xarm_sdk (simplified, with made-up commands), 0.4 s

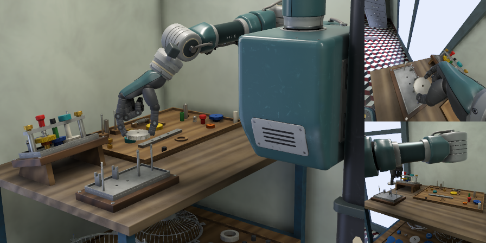R 451 22 132, -15 19 -97, 77 64 1, 30, tips 16 14 125, 15 75 126, 7 45 63, -10 43 56, -22 42 51. Camera -471 956 518, 62 -74 -27, -77 -64 -3
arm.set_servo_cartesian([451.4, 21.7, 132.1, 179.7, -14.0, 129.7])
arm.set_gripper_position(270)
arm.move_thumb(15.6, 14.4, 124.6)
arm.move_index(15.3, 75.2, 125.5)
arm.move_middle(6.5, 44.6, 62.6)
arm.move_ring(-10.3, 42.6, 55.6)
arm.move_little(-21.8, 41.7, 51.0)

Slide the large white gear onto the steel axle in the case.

arm.set_servo_cartesian([447.2, 31.9, 109.1, 179.7, -14.1, 129.7])
arm.set_gripper_position(136)
arm.move_thumb(16.7, 27.4, 123.3)
arm.move_index(15.9, 62.3, 123.4)
arm.move_middle(6.5, 44.6, 62.5)
arm.move_ring(-10.7, 42.1, 56.0)
arm.move_little(-21.3, 41.4, 51.4)
